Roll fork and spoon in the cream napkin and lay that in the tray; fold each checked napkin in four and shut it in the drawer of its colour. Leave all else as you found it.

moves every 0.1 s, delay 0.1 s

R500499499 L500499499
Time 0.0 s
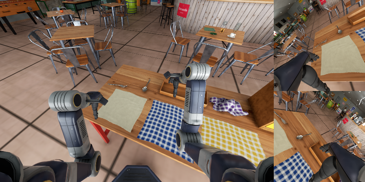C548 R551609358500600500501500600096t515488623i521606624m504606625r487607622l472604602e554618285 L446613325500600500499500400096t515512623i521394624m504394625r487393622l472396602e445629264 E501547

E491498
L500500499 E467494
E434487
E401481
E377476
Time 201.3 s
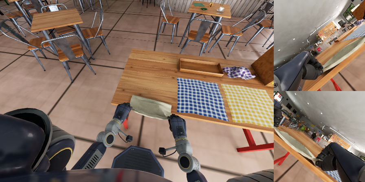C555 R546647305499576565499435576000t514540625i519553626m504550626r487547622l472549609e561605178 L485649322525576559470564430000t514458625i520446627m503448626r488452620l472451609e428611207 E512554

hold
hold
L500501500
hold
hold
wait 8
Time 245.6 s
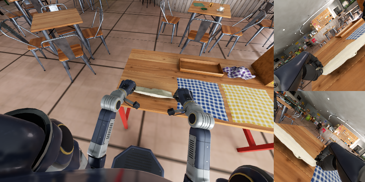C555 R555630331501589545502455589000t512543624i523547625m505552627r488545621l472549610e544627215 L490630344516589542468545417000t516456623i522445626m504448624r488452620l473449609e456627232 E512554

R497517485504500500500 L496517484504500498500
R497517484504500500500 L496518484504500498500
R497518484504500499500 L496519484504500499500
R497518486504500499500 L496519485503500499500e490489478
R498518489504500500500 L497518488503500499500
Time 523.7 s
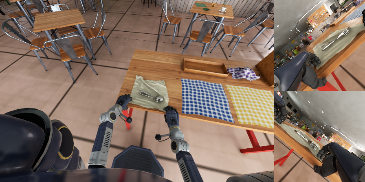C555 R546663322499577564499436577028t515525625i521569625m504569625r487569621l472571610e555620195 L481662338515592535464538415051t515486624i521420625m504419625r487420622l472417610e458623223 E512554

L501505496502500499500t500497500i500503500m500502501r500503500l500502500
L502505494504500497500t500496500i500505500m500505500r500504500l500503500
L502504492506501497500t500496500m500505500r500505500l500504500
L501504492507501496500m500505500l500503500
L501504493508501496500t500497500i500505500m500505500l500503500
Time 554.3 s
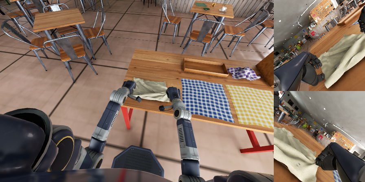C555 R553651357499581559499441581000t514542625i519551626m504550626r488545620l472549609e551630228 L489648358508595529474530408027t515474624i521432626m504432625r487432622l472430609e446630251 E512554

L500502492491496503500t500502500i500498500m500497500r500497500l500498500
L500503493491496502500t500507500i500494500m500494500r500494500l500493500
L500504493491496502500t500501500i500499500m500499500r500499500l500499500
L500504495493497502500t500506500i500494500m500494500r500494500l500494500
L500504496494498502500m500496500
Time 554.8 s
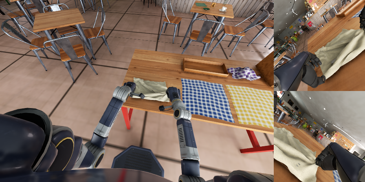C555 R553651356499581559499441581000t514542625i519551626m504550626r488545620l472549609e551630228 L489650354503599514480514403038t515480624i521427626m504426625r487426622l472424609e447630257 E512554

L500505497496499501500
L500506498497500500500
L500508498497500500500
L499509499498500501500
L499509499498500501500
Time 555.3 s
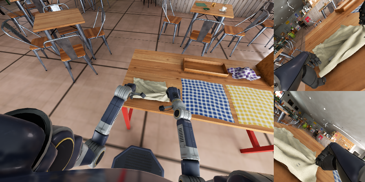C555 R553651356499581559499441581000t514542625i519551626m504550626r488545620l472549609e551630228 L489654353501600508480508402045t515483624i521423626m504423625r487422622l472421609e447630259 E512554

L500509499
L500507499499500500500
L500505499
L499503499
hold
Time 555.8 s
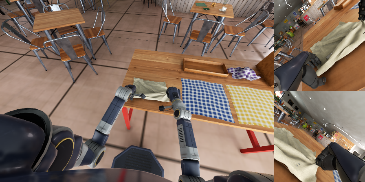C555 R553651356499581559499441581000t514542625i519551626m504550626r488545620l472549609e551630228 L489657353501600506480506402045t515483624i521423626m504423625r487422622l472421609e447630258 E512554

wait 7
L500500499t500499500i500501500m500501500r500502500l500501500
Lt500497500i500503500m500503500r500503500l500502500
L500501499t501494500m500501500
Lt500498500m500502500
hold
Lt500498500i500504500m500504500r500504500l500503500
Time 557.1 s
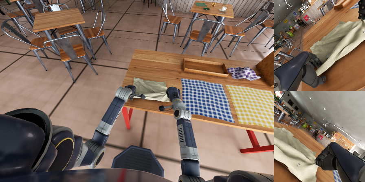C555 R553651356499581559499441581000t514542625i519551626m504550626r488545620l472549609e551630228 L489658353501600506480506402039t515480624i521426626m504425625r487425622l472422609e447630258 E512554

Lt500497500i500503500m500501500l500505500
Lt501488498i500507499m500502500
Lt500498500i500502500
Lt500492498i500506499m500504499r500505500l500504500
Lt499501501i500502500m500503500r500504500
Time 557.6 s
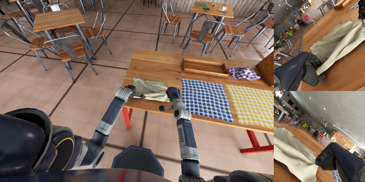C555 R553651356499581559499441581000t514542625i519551626m504550626r488545620l472549609e551630228 L489658353501600506480506402028t515473624i521432625m504428625r487429622l472428609e447630258 E512554

Lm500504500r500504500
Lt500503501m500499500r500503500l501503500
Lt501491498i500505499m500502500r500504500l501505500
Lt500499500i500500501m500502500r500500499l501500500
Lt500495499i500502500m500502500r500502500l500502500
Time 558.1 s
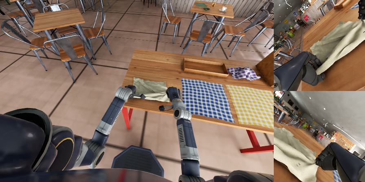C555 R553651356499581559499441581000t514542625i519551626m504550626r488545620l472549609e551630228 L489658353501600506480506402019t516468623i521436625m504432625r487435622l473434609e447630258 E512554

Lt499505501i500498500m500502500r500498500l500497500
Lt500499501i500503500m500503500r500502500l500502500
Lt500500501m500504500
Lt500499500i500501500m500500501r500504500l500505500
Lt501490497i500505498m500503499r500505500l500505500
Lt501483495i500508498m500504499r500505500l500505500
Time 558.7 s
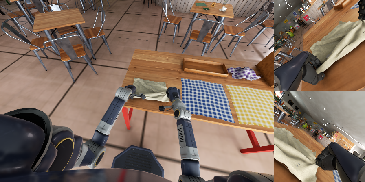C555 R553651356499581559499441581000t514542625i519551626m504550626r488545620l472549609e551630228 L489658353501600506480506402018t515469624i521437625m504435625r487438622l473436610e447630258 E512554

Lt502476491i499512496m500507497
Lt502480492i499510497m500506498
Li499510496m500505498r500502500l500501500
Lt503485493l500501500
Li500512496m500504499r500502500l500502500
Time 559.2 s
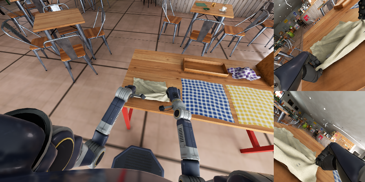C555 R553651356499581559499441581000t514542625i519551626m504550626r488545620l472549609e551630228 L489658353501600506480506402000t516455621i521442624m504443623r487444622l473441610e447630258 E512554

Lt503485493
Lt502484493i500513496r500501500l500502500
Lm501504499r500502500
Lt502484492i499514495l500502500
Lt503484492m500504499r500502500
Li498515494
Lt502483492l500501500
Lm501504499r500501500
hold
Ll500501500
Lt503483492i498516494m500505498
hold
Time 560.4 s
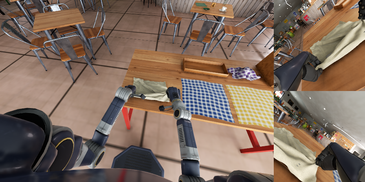C555 R553651356499581559499441581000t514542625i519551626m504550626r488545620l472549609e551630228 L489658353501600506480506402000t515454621i521442625m504445624r487447622l472445610e447630258 E512554

hold
L500497500t503482491r500501500
L501494501
L501492502
L500491503
L500490503
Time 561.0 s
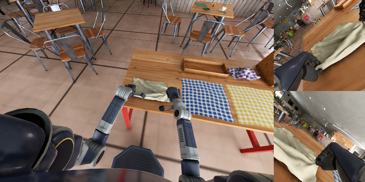C555 R553651356499581559499441581000t514542625i519551626m504550626r488545620l472549609e551630228 L489655354501600506480506402000t515454621i520442625m504445624r487448622l472445610e447630260 E512554

L500491502
L501492501
L501494501
hold
hold
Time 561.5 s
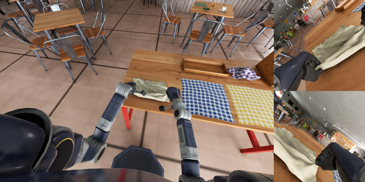C555 R553651356499581559499441581000t514542625i519551626m504550626r488545620l472549609e551630228 L489652355501600506480506402000t515454621i520442625m504445624r487448622l472445610e448629262 E512554

L500499499
hold
hold
hold
hold
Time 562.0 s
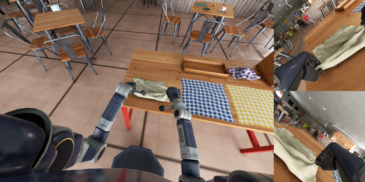C555 R553651356499581559499441581000t514542625i519551626m504550626r488545620l472549609e551630228 L489652355501600506480506402000t515454621i520442625m504445624r487448622l472445610e448629262 E512554

hold
hold
hold
hold
hold
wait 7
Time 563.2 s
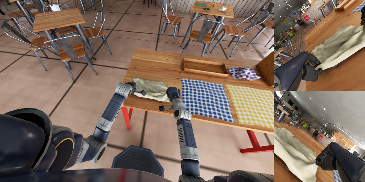C555 R553651356499581559499441581000t514542625i519551626m504550626r488545620l472549609e551630228 L489652355501600506480506402000t515454621i520442625m504445624r487448622l472445610e448629262 E512554

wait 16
R500500499499500500500 L500499502
L500499505
R500500500 L500499507
R500501500 L501498508
R500502500499500500500 L501498509
R500501500 L501499509
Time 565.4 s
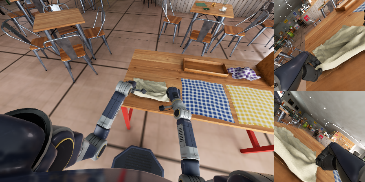C555 R553652357499581558499442581000t514542625i519551626m504550626r488545620l472549609e551630228 L490651359501600506480506402000t515454621i520442625m504445624r487448622l472445610e448629266 E512554

R500501500 L501499508500500500500
R500501500 L501498507
R500501500 L501499507
R499502499 L501501507
R499503499 L501503507501500500500
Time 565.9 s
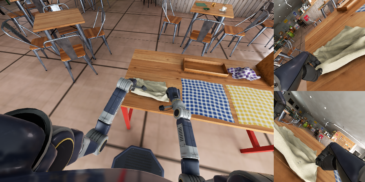C555 R553653357499582558499442582000t514542625i519551626m504550626r488545620l472549609e551630229 L490651363501600505480505402000t515454621i520442625m504445624r487448622l472445610e449628271 E512554

R500503499 L501504506502500500500
R500503500 L500505505502500499500
R500502500 L500505505502500499500
R500501499 L500504505
R500501499 L500503503501500500500
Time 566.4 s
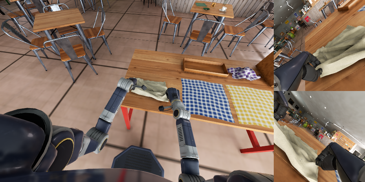C555 R553655357499582558499442582000t514542625i519551626m504550626r488545620l472549609e551630229 L491654367502600508480508402000t515454621i520442625m504445624r487448622l472445610e449628272 E512554

L500501501
hold
hold
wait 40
R500500499 L500500499
R500501500 L500502499
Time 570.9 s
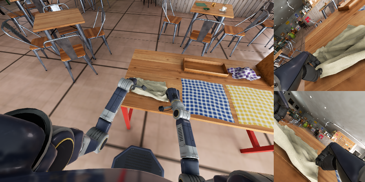C555 R553655357499582558499442582000t514542625i519551626m504550626r488545620l472549609e551630229 L491655368502600509480509402000t515454621i520442625m504445624r487448622l472445610e449628271 E512554

L500503499
R500500499 L500502499
Rt503516494i501492497m500496497r500503501l500503500 Lt503489495i500512496m500503499r500498500l500499500
Rt502503498i501501499m500503499r500509501l501506500 Lt501501500i500505498m500499500r500495500l500496500
Rt501495500i501506500m500507499r500511501l500508500 Lt500510503i501500500m500497501r500493500l500494500
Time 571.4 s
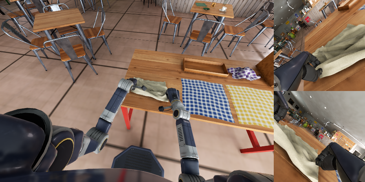C555 R553656357499582558499442582000t514543625i520551626m504551626r488547621l472550609e551630229 L491656368502600508480509402000t515454621i521442626m504445624r487447622l472445609e449628271 E512554

Rt501493500i500507500m501507500r500510501l500507500 Lt500512503i500499500m500496501l500494500
Rt501492500i500505499m500506500l500506500 Lt500511503m500497501
Rt500496500m500502500l500504500 Lt500505501
Rt500499500i501500500 Lt500501500
Rt500497500i500503500m500503500r500504500l500505500 Lt500503500i500496500m500496500r500495500l500496500
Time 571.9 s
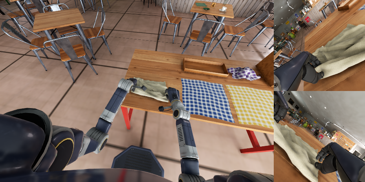C555 R553656357499582558499442582008t515535624i521559625m504558625r488558622l472560609e551630229 L491656368502600508480509402011t515466624i521441625m504441625r487441622l472438609e449628271 E512554

hold
R500499498t500496500i500503500m500504500r500504500l500504500 Lt500504500i500496500m500496500l500496500
R500499497t500495500i500505500m500504500r500505500l500504500 Lt500506500i500494500m500494500r500494500l500494500
R500499497m500504500l500504500 L499499499t500503500i500496500m500497500r500497500l500496500
R500499497t500494500i500506500m500506500r500506500l500506500 Lt500508500i500492500m500492500r500492500l500492500
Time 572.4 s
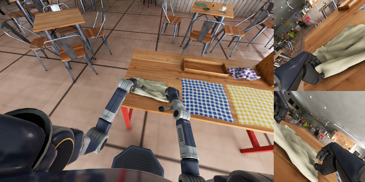C555 R553656356499582558499442582018t515530624i521563625m504563625r488564622l472566609e551630228 L491656368502600509480509402022t515472624i521435625m504434625r487434622l472432610e449628271 E512554

R501499497t500497500i500503500m500504500r500503500l500504500 L499499499t500503500i500497500m500497500r500497500l500497500
R501498496499500500500t500497500i500503500m500503500r500503500l500503500 L499497500t500506500i500495500m500495500r500495500l500495500
R501497495499501500500t500498500i500502500m500502500r500502500l500502500 L499495500
R501495494498501500500 L498492499i500497500m500497500r500497500
R501493494498501500500t500498500i500502500r500502500 L497490499t501502500i500498500m500498500l500498500
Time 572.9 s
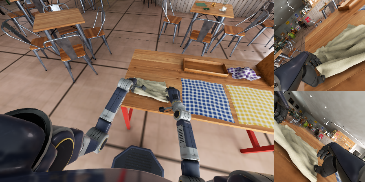C555 R553655355499583556500444583028t515525624i521568625m504569625r488569622l472571609e551630227 L490654368502600508480509402036t514479624i521428625m504428625r487427622l472425610e449628271 E512554

R502491494497501500500m500501500 L497488500
R502491494496501500500m500501500l500501500 L497488500t500502500i500499500m500499500r500499500
R502491495496501500500 L497488500t500501500
R501491497496502500500t500497500i500502500m500502500r500502500l500503500 L498488500t500502500i500498500m500498500r500498500l501498500
R500490500496502500500 L499489501
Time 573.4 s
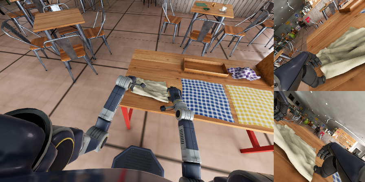C555 R554651352500586551501449586031t515524624i521570625m504570625r488571622l472572609e551630227 L489648368502600509480509402039t515481624i521426625m504426625r487426622l472424610e449627273 E512554

R499489503495502500500t500496500i500503500m500504500r500503500l500504500 L499490503501500500500t500502500i500498500m500498500r500498500l500498500
R499489507494502500500 L500491506
R500488510493502500500t501496500i500504500m500504500r500504500l501503500 L500491509502500500500t500502500i500498500m500498500r500498500l500498500
R500488513493503500500 L501491511502500499500i500499500
R499489515493503500500t500496500i500504500m500503500r500504500l500503500 L501491512502500499500t500502500i500498500m500498500r500498500l500498500
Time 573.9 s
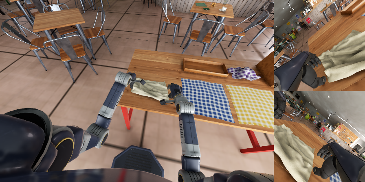C555 R555645355502591541505459591041t515519624i521575625m504575625r488575622l472577609e552630237 L489643372502599511480511403045t515483624i521423626m504423625r487423622l472421610e449626277 E512554

R499489516492503500500t500498500 L501492513502500500500
R499490516492503501500t500497500i500503500m500503500r500503500l500504500 L502493513502500500500t500502500i500498500m500498500r500498500l500498500
R499492516493503501500 L502495513
R498495516493503501500t500496500i500503500m500503500r500503500l500503500 L502496512t500503500i500497500m500497500r500497500l500497500
R498497516494503501500l500502500 L503497512
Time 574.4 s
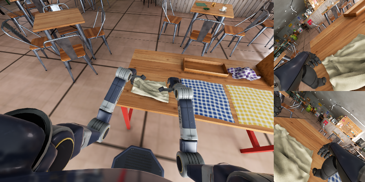C555 R554641364503596528511472595049t515515624i521579625m504579626r488579622l473582609e553627254 L490640379502599513480513403049t515485624i521421625m504421625r487420622l472418610e450623284 E512554

R498498517494503501500t500496500i500503500m500503500r500503500l500503500 L504499512t500504500i500497500m501497500r500497500l500497499e499494512
R498498518494504501500t500498500 L505499511
R497498519495504501500t500497500i500503500m500504500r500503500l500503500 L504499511t500503500i500497500m500497500r500497500l500497500
R497499516496503501500i500503500 L504499509l500498500
R498499511496502500500 L503499507
